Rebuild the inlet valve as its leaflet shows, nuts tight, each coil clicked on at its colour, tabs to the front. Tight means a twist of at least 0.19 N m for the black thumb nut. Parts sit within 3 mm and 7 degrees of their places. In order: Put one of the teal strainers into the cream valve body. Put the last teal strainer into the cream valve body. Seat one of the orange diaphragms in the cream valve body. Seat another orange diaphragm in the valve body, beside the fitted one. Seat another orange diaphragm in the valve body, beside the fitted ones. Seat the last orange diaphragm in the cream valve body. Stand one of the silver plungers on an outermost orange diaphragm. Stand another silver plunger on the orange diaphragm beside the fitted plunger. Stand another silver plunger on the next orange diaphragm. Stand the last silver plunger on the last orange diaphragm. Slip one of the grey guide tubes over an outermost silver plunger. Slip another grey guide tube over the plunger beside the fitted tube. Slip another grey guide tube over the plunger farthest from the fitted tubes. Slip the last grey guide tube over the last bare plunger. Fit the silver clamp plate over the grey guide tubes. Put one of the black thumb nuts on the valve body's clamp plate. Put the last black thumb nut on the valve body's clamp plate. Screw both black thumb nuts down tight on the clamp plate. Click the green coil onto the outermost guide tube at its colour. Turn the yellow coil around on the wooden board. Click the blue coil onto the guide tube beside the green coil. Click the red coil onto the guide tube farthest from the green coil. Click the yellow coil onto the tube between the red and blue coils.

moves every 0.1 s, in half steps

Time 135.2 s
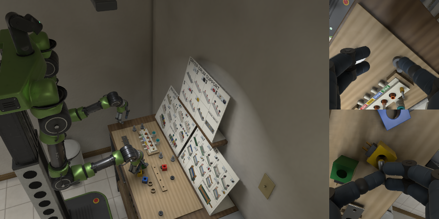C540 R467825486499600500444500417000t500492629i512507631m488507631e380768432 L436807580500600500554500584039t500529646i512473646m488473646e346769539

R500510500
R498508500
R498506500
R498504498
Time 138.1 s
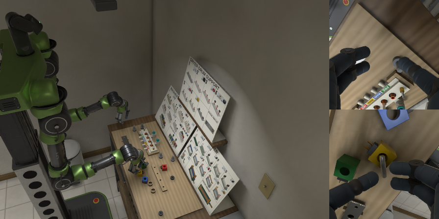C540 R467822486500600501444500417013t500485629i512515631m488515631e381768432 L436807580500600500554500584039t500529646i512473646m488473646e346769539

R498482498
hold
hold
hold
R500486500
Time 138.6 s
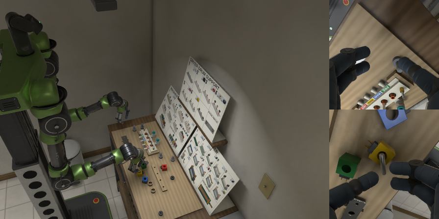C540 R467821486499600501444500417013t500485629i512515631m488515631e381768432 L436807580500600500554500584039t500529646i512473646m488473646e346769539

R500472500
R500462500
R498464500
R498476500
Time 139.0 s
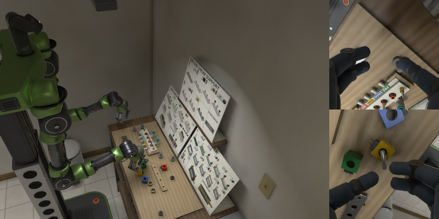C540 R467816486500600500444500417013t500485629i512515631m488515631e381768432 L436807580500600500554500584039t500529646i512473646m488473646e346769539

R498488500
hold
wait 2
Rt500493507i500506506m500506506
Rt500474516i500525515m500525515
